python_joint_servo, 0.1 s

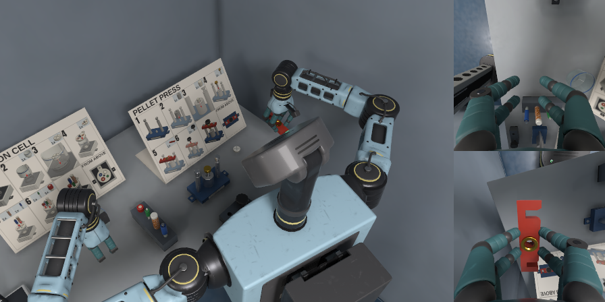R joints 85 57 -83 90 87 -92 -60, 518 -311 170, 1 0 -100, -5 100 0, 25, tips 18 -20 130, 19 21 130, -19 21 130, -19 -21 130. L joints 97 99 -90 130 -87 96 46, 331 379 202, 0 0 -100, 97 26 0, 30, tips 19 23 131, 19 -23 131, -19 -23 131, -19 23 131. Torso joints 753. Base. Camera -253 312 1165, 57 -31 -76, -48 -88 0
right.servo_j([1.485, 0.995, -1.455, 1.565, 1.519, -1.606, -1.055])
right.gripper.move(0.025)
right.move_thumb(0.018, -0.020, 0.130)
right.move_index(0.019, 0.021, 0.130)
right.move_middle(-0.019, 0.021, 0.130)
right.move_ring(-0.019, -0.021, 0.130)
left.servo_j([1.693, 1.731, -1.570, 2.270, -1.510, 1.674, 0.804])
left.gripper.move(0.030)
left.move_thumb(0.019, 0.023, 0.131)
left.move_index(0.019, -0.023, 0.131)
left.move_middle(-0.019, -0.023, 0.131)
left.move_ring(-0.019, 0.023, 0.131)
torso.move(0.753)
base.move(0.000, 0.000, 0.000)

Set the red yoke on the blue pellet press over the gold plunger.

right.servo_j([1.494, 0.877, -1.433, 1.639, 1.529, -1.650, -0.525])
right.gripper.move(0.010)
right.move_thumb(0.018, 0.006, 0.117)
right.move_index(0.019, -0.019, 0.105)
right.move_middle(-0.019, -0.019, 0.105)
right.move_ring(-0.019, 0.018, 0.106)
left.servo_j([1.693, 1.732, -1.570, 2.270, -1.511, 1.673, 0.803])
left.move_thumb(0.019, 0.024, 0.131)
